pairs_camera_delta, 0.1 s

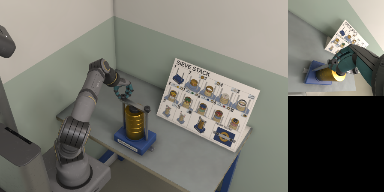R -91 -1 1476, -3 76 65, 85 -32 42, 17, tips 15 26 104, 17 55 105, 2 55 105. Base. Camera 1207, 1 -76 -65

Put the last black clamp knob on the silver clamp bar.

position x=+3 y=+0 z=+0 rotation rx=-0.6 ry=+32.3 rz=+26.2 grip=-15 thumb thumb_x=+1 thumb_y=+24 thumb_z=-10 index index_x=+0 index_y=-19 index_z=-7 middle middle_x=+1 middle_y=-10 middle_z=-4 | base forward=+0 left=+0 turn_left=+0.0
